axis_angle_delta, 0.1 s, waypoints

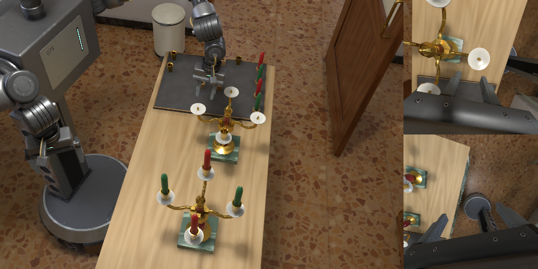R 360 -360 1240, 0 0 -100, -72 -70 0, 110. L 569 189 1095, -6 -14 -99, -97 -24 9, 44. Base. Camera 951 -783 2200, -23 57 -79, 91 41 4

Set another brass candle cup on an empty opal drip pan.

right position: 0.0 0.1 0.1; rotation: -0.38 -0.10 0.92 0.3
left position: -2.4 2.4 -1.4; rotation: -0.24 0.28 -0.93 5.9
base: 0.0 0.0 0.0
